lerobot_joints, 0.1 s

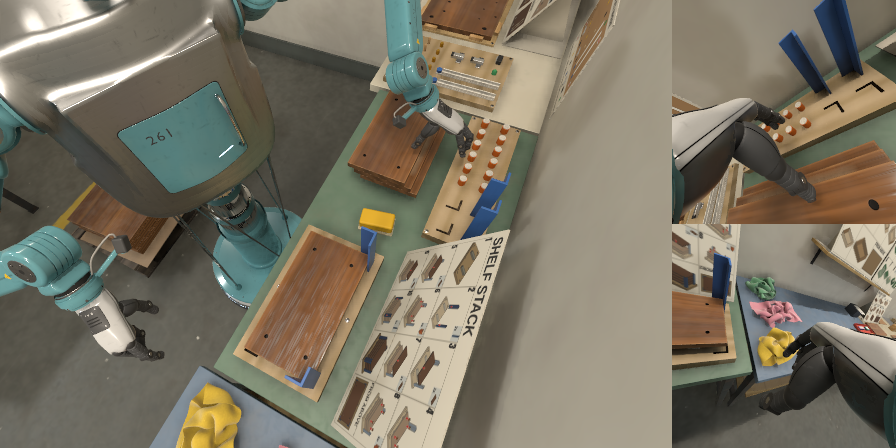R joints 11 50 -18 144 26 -94 68, 375 -251 180, 2 18 -98, 95 -31 -3, 47, tips 15 4 124, 15 89 126, 6 44 74. L joints 44 92 -72 121 30 -59 97, 373 487 118, 0 0 -100, -76 -65 0, 96, tips 15 12 123, 24 -106 124, 6 -106 125. Torso joints 363. Base. Camera 684 -17 808, -39 23 -89, 60 80 -6
{"right_j1.pos": 10.8, "right_j2.pos": 50.0, "right_j3.pos": -18.2, "right_j4.pos": 143.9, "right_j5.pos": 26.4, "right_j6.pos": -94.3, "right_j7.pos": 68.2, "right_grip.pos": 49, "right_thumb_x.pos": 14.9, "right_thumb_y.pos": 4.3, "right_thumb_z.pos": 124.1, "right_index_x.pos": 15.2, "right_index_y.pos": 88.9, "right_index_z.pos": 125.8, "right_middle_x.pos": 5.9, "right_middle_y.pos": 43.6, "right_middle_z.pos": 74.4, "left_j1.pos": 44.3, "left_j2.pos": 91.6, "left_j3.pos": -72.3, "left_j4.pos": 121.2, "left_j5.pos": 29.8, "left_j6.pos": -58.7, "left_j7.pos": 97.2, "left_grip.pos": 100, "left_thumb_x.pos": 15.4, "left_thumb_y.pos": 12.1, "left_thumb_z.pos": 123.1, "left_index_x.pos": 23.8, "left_index_y.pos": -105.7, "left_index_z.pos": 124.3, "left_middle_x.pos": 6.4, "left_middle_y.pos": -106.3, "left_middle_z.pos": 125.0, "t1.pos": 363.0, "forward.pos": 0.0, "left.pos": 0.0, "turn_left.pos": 0.0}

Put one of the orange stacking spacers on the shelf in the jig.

{"right_j1.pos": 10.6, "right_j2.pos": 50.2, "right_j3.pos": -18.0, "right_j4.pos": 143.8, "right_j5.pos": 26.5, "right_j6.pos": -94.1, "right_j7.pos": 68.1, "right_grip.pos": 49, "right_thumb_x.pos": 15.0, "right_thumb_y.pos": 4.4, "right_thumb_z.pos": 124.5, "right_index_x.pos": 15.1, "right_index_y.pos": 88.2, "right_index_z.pos": 125.5, "right_middle_x.pos": 5.9, "right_middle_y.pos": 43.6, "right_middle_z.pos": 73.7, "left_j1.pos": 44.4, "left_j2.pos": 91.6, "left_j3.pos": -72.3, "left_j4.pos": 121.4, "left_j5.pos": 29.6, "left_j6.pos": -59.0, "left_j7.pos": 97.4, "left_grip.pos": 100, "left_thumb_x.pos": 15.4, "left_thumb_y.pos": 12.5, "left_thumb_z.pos": 122.6, "left_index_x.pos": 23.8, "left_index_y.pos": -105.9, "left_index_z.pos": 124.5, "left_middle_x.pos": 6.6, "left_middle_y.pos": -106.0, "left_middle_z.pos": 124.7, "t1.pos": 363.0, "forward.pos": -0.3, "left.pos": 36.3, "turn_left.pos": -4.6}
